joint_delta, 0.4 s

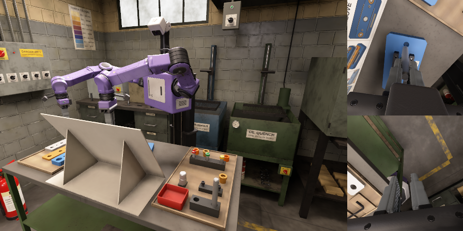R joints 113 32 52 64 92 92 -8, 629 -283 100, -1 0 -100, 4 -100 0, 23. L joints 131 34 50 100 -33 -87 32, 505 161 149, -1 0 -100, -68 -73 0, 15. Torso joints 780. Base. Camera 785 988 453, -60 -74 -30, -78 63 -1

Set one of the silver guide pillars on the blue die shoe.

R500500500500500500500500 L489494498500488518498485 B500500500
